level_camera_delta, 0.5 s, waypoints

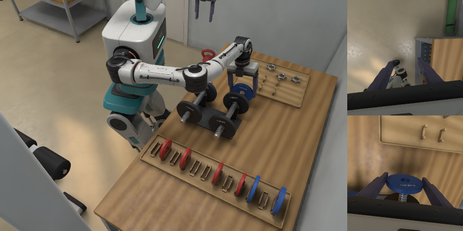R 320 909 923, 18 98 -10, 84 -20 -50, 103. L 167 831 1474, 0 100 0, 91 0 -41, 75. Base. Camera 988, -1 76 65, 100 1 0

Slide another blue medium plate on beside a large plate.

R499495500500500500490 L500499500500500500500 B500500500
